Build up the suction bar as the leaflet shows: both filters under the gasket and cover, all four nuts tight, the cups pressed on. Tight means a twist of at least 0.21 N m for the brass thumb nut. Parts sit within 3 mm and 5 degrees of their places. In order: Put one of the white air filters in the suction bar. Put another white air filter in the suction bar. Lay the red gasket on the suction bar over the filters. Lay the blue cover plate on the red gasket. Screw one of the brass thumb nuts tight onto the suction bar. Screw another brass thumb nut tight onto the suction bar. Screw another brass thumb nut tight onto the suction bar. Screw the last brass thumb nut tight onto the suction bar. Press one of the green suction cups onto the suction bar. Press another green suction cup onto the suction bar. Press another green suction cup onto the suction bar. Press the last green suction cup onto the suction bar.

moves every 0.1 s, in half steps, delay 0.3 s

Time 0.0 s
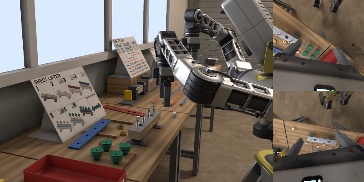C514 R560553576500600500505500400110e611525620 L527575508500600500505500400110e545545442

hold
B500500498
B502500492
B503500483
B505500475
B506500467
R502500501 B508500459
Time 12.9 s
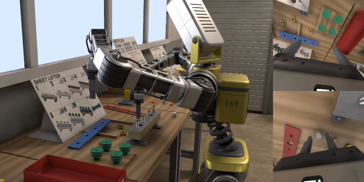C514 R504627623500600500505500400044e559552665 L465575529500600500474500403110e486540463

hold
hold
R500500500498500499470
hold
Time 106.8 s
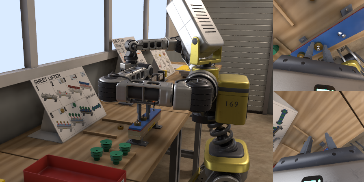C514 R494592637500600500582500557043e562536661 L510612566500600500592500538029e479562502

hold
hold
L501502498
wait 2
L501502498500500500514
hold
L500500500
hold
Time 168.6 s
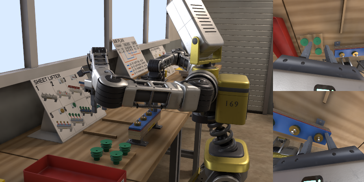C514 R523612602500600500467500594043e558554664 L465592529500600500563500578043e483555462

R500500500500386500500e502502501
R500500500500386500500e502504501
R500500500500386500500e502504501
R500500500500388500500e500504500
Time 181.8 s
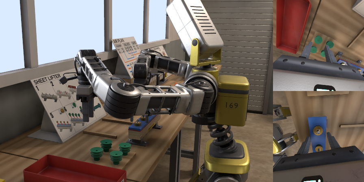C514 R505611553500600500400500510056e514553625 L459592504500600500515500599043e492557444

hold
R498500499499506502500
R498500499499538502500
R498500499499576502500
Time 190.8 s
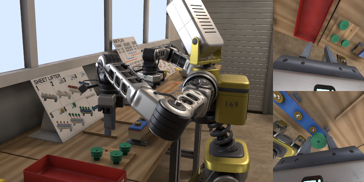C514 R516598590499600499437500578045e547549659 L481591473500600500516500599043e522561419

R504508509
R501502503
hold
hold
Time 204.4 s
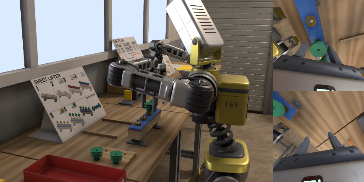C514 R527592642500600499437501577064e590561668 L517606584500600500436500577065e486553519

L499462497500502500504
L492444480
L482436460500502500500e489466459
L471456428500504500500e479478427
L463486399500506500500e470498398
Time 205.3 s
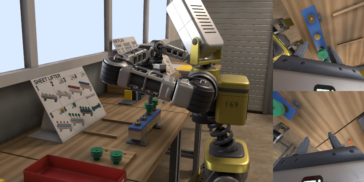C514 R527592642500600499437501577064e590561668 L511593569500600501439499579069e482547503

L463532390500506500500
L462534389e533528371
L462538389497504501500e545526375
L461540391497506501500
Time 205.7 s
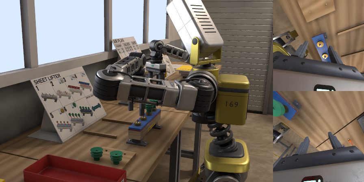C514 R527592642500600499437501577064e590560668 L501598541500600501442500582069e479553476

L462544392
L464546397498502499500
L470542416
L476536436
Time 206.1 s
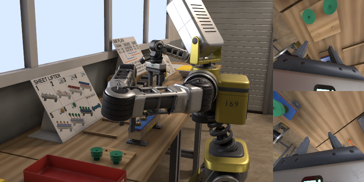C514 R527592642500600499437501577064e590560668 L492607516500600501445499584069e489560448

L484528461
L493520479
L496510491
hold
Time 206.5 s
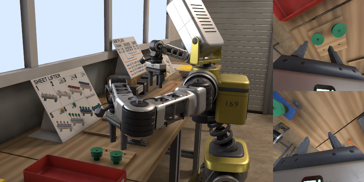C514 R527592642500600499437501577064e590560668 L486616499500600500446500584069e503565431

hold
hold
L500500500500502500500
L500502500
L499516502
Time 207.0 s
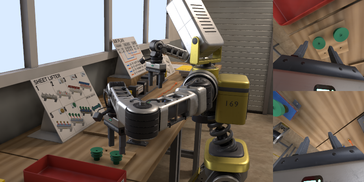C514 R527592642500600499437501578064e590560668 L485618498500600500446500584069e506566429

L497530501
L497534501
L500532500
L500526500
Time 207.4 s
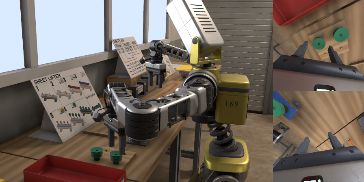C514 R527592642500600499437501577064e590560668 L485619498500600500446500584069e506566429

L500522500
L499516502
L500510500
hold
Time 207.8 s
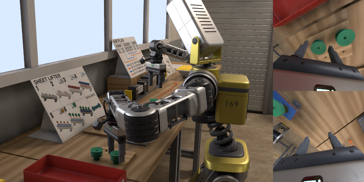C514 R527592642500600499437501577064e590560668 L485626498500600500446500584069e505568429

hold
L500500500500500500470
hold
hold
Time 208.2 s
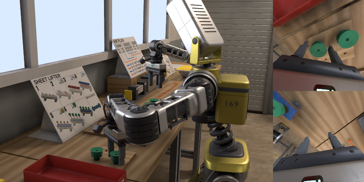C514 R527592642500600499437501577064e590560668 L485629498500600500446500584069e505569429

hold
hold
L500500500500500500492
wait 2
L498482499
L498462504500498500500
L507442521500496500500
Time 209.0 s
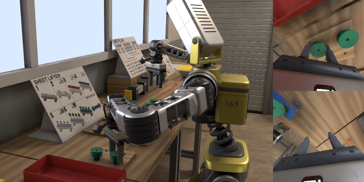C514 R527592642500600499437501577064e590560668 L485629498500600500446500584045e505569429

L516428544500496500500e462474530
L527430572500496500500e440472557
L534438593500496500500e428472582
L536446603500494500500e425470601
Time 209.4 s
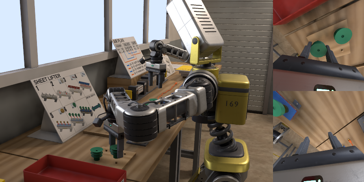C514 R527592642500600499437501577064e590560668 L485623499500600500445500584045e504567430

L537454606501494498500e434470610
L538460606501494498500e445470615
L538466608500494500500e456470619
L538474608502494501500e470472622
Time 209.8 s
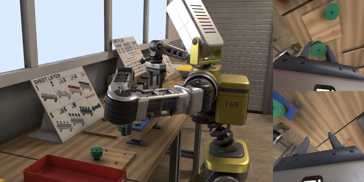C514 R527592642500600499437501577064e590561668 L492607519500600500442500581045e489561447

L538480608503494499500e483476619
L538488604e494480615
L536498598500498500500
L529508577502498501500
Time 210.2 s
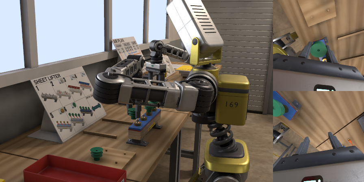C514 R527592642500600499437501577064e590560668 L500599542500600499438500579045e479554474

L520514550
L510518525
L504516511
L501510503500500500500
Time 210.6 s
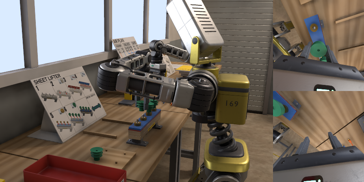C514 R527592642500600499437501577064e590560668 L508598562500600499436501577045e480551498

hold
L500500500
hold
hold
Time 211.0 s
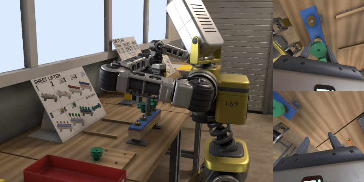C514 R527592642500600499437501577064e590560668 L510601567500600500436500577045e480552501

L500504500
L502508501
L503510499
L501510498
L500510500
L500510500
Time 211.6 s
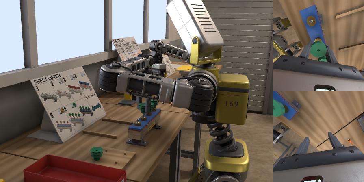C514 R527592642500600499437501577064e590560668 L510602567500600500436500577045e480553501

L500510500
L500510500
L500510500
L500510500
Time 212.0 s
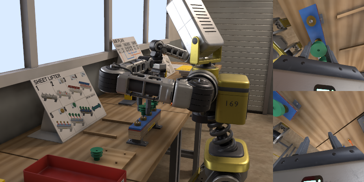C514 R527592642500600499437501577064e590560668 L510604567500600500436500577045e480554501

hold
hold
hold
hold
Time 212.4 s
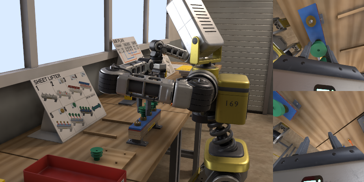C514 R527592642500600499437501577064e590560668 L510606566500600500436500577045e480555501

hold
L501502503
L500498500
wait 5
L500498500500500500519
hold
hold
hold
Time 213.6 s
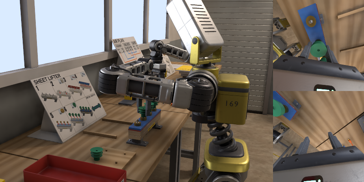C514 R527592642500600499437501577064e590560668 L510606566500600500436500577045e480555501

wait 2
L500484500
L497466496500502500504
L487452480
L473450460500502500500
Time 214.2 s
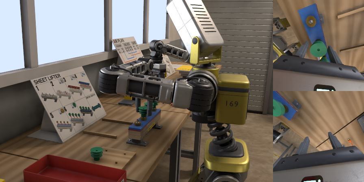C514 R527592642500600499437501577064e590560668 L510605566500600500436500577064e480555501

L453470432500504500500
L437496411500506500500e497508394
L434514404500506500500e504518386
L434520404498506499500e513524390
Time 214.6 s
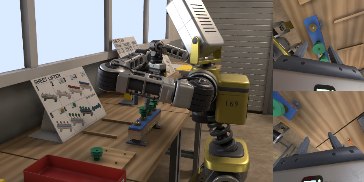C514 R527592642500600499437501577064e590560668 L507596562500600500437500578068e479551496

L436524405498506499500e521526394
L435530407500506500500
L434534409499506502500
L436540410
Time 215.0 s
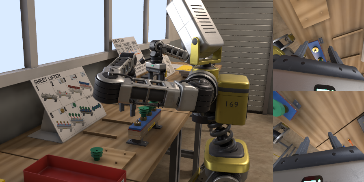C514 R527592642500600499437501577064e590560668 L491598539500600500441500581068e480554471

L436544412498504499500
L438546418500504500500
L451544433499504502500e531512455
L466540452
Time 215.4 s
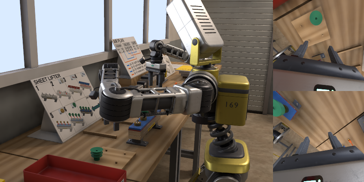C514 R527592642500600499437501577064e590561668 L476607519500600500444500583068e487561450

L482532473
L493524487
L497512496
hold
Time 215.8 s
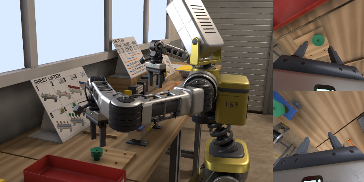C514 R527592642500600499437501577064e590561668 L466616505500600500446500584068e494565440

hold
hold
L499514502
L497530501
L499534502
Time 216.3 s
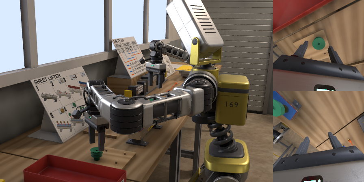C514 R527592642500600499437501577064e590561668 L466618505500600500446500584068e495566439

L500530500
L500526500
L500520500
L500514500
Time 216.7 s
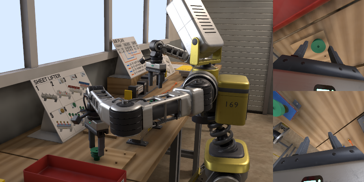C514 R527592642500600499437501577064e590561668 L466623505500600500446500584068e495568439

L500508500
hold
hold
L500500500500500500470
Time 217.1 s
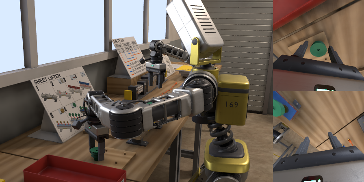C514 R527592642500600499437501577064e590561668 L466628505500600500446500584068e495570439

hold
hold
hold
hold
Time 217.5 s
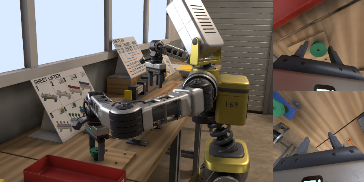C514 R527592642500600499437501577064e590561668 L466628505500600500446500584051e495570439

L500500500500500500492
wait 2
L502478501
L505456507500498500500
L523440530500496500500
L546434556500494500500
L561436575500492500500e462472548
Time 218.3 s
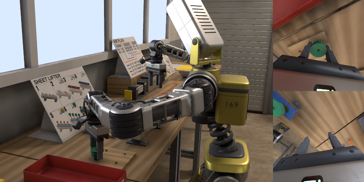C514 R527592642500600499437501577064e590561668 L466628505500600500446500584045e495570439

L570442584501492498500e460468563
L574450589501492498500
L577454592500492500500
L579460593500494500500
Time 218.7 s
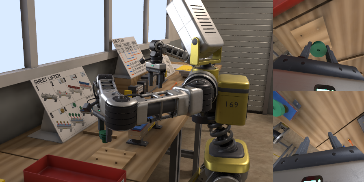C514 R527592642500600499437501578064e590560668 L475613516499600500442500582045e490565446

L577468588501494498500
L561480571
L543490553501498498500e491480563
L527502531
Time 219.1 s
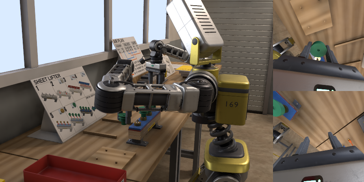C514 R527592642500600499437501577064e590560668 L490603533499600500438500579045e481558466

L514508516
L507508508
hold
hold
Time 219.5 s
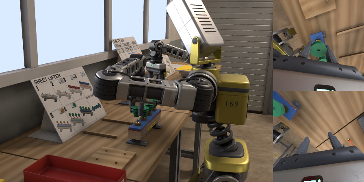C514 R527592642500600499437501577064e590560668 L502600548500600500436500577045e479554481

hold
L498502499
L498504499
L500508500
L500510500
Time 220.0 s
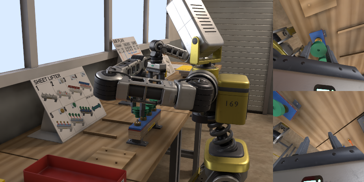C514 R527592642500600499437501577064e590560668 L503601549500600500436500577045e478555482

L500510500
L500510500
L500510500
L500510500
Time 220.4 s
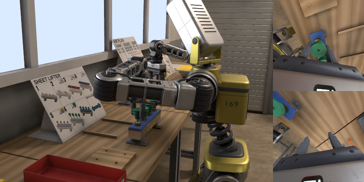C514 R527592642500600499437501577064e590560668 L503603549500600500436500577045e478556482

L500510500
L500512500
L500508500
hold
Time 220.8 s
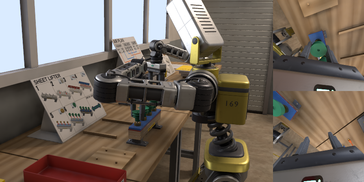C514 R527592642500600499437501577064e590560668 L503605549500600500436500577045e478557481

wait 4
L500502500
L498500499
hold
hold
hold
L500498500
hold
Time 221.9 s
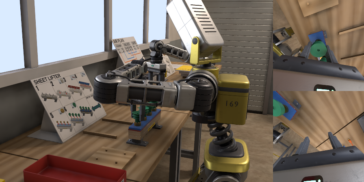C514 R527592642500600499437501577064e590560668 L503606549500600500436500577045e478558481

hold
L498498499500500500519
hold
hold
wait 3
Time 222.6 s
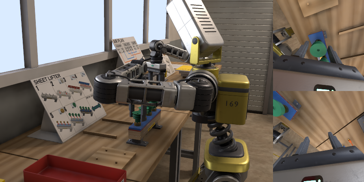C514 R527592642500600499437501577064e590560668 L503605549500600500436500577064e478558481

L502478501
L499454497
L489438468
L478432433
L470436404e529470398
L466444389e545466379
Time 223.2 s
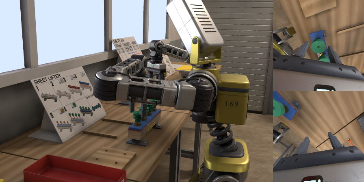C514 R527592642500600499437501577064e590560668 L503600549500600500436500577064e478555481

L466450385e556474378
L468454390e563482393
L478466415e552494423
L486478444
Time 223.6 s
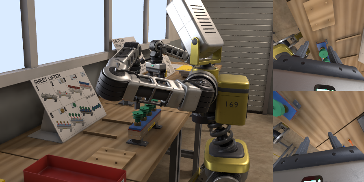C514 R527592642500600499437501577064e590561668 L496585526500600501436499577064e484549460

L492490471
hold
hold
hold
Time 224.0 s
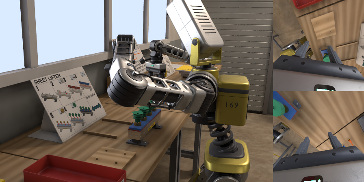C514 R527592642500600499437501577064e590561668 L492579511500600501436500577064e495547442

hold
hold
hold
hold
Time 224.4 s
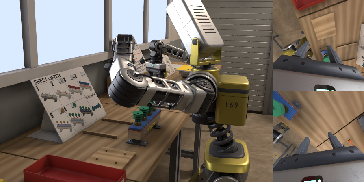C514 R527592642500600499437501577064e590561668 L491578509500600500436500577064e496547441

hold
hold
hold
hold
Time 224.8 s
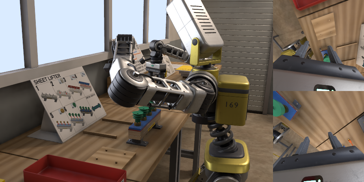C514 R527592642500600499437501577064e590561668 L491578509500600500436500577064e496547441

hold
